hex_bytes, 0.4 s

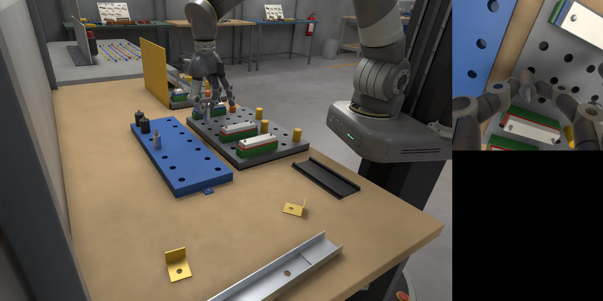R -54 318 855, 2 100 3, 61 -3 79, 16, tips 0 -21 175, 30 95 176, 0 18 177, -30 95 176. Base. Camera 1282, 1 48 87, 100 -3 0

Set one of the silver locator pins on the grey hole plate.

6F7A808E680E7EF96EFDA800800800800800800800800800800800800800800800
